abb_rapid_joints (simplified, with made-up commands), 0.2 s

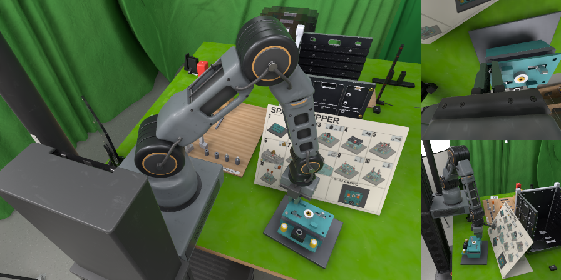R joints 64 41 123 1 16 -52, 220 -323 109, 1 0 -100, -23 -97 0, 8. Torso joints 592. Base. Camera -291 -300 851, 63 31 -71, 37 -93 -7
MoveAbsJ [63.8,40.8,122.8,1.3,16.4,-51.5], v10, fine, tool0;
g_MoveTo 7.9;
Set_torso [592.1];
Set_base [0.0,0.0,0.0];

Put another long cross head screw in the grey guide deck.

MoveAbsJ [63.8,40.9,122.8,1.2,16.4,-51.5], v10, fine, tool0;
g_MoveTo 22.9;
